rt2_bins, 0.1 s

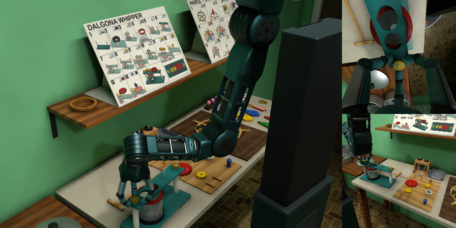R 237 305 940, 0 1 -100, -89 46 0, 36, tips 0 -25 152, 23 13 152, -24 14 152. Base. Camera -525 797 1698, 68 -57 -45, -64 -77 0

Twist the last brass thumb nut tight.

0 129 129 128 128 128 135 191 128 127 128 128 128 128 128 128 128 128 128 128
